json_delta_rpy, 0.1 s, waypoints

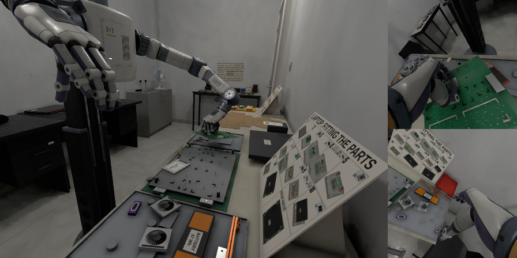R 414 -428 330, 0 0 -100, 100 0 0, 96, tips 15 -12 123, 21 106 124, 4 106 125, -13 107 122, -28 104 102. L 463 221 63, -3 1 -100, 69 72 -2, 13, tips 16 -27 108, 17 -65 109, 6 -45 63, -10 -43 56, -22 -42 51. Base. Camera 693 -665 380, -32 90 -30, 94 34 3

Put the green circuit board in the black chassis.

{"right": {"position": {"x": -0.1, "y": -0.1, "z": 0.6}}, "left": {"position": {"x": 3.9, "y": -12.2, "z": 1.6}, "rotation": {"roll": -0.1, "pitch": 0.0, "yaw": 8.1}, "grip": 0.00, "thumb": {"thumb_x": 1.4, "thumb_y": -15.9, "thumb_z": -8.2}, "index": {"index_x": 2.6, "index_y": 14.6, "index_z": -7.4}, "middle": {"middle_x": 0.0, "middle_y": 0.0, "middle_z": -0.1}, "ring": {"ring_x": -0.1, "ring_y": 0.2, "ring_z": 0.0}, "little": {"little_x": 0.6, "little_y": 0.9, "little_z": 0.7}}, "base": {"forward": -0.1, "left": 0.5, "turn_left": 0.0}}
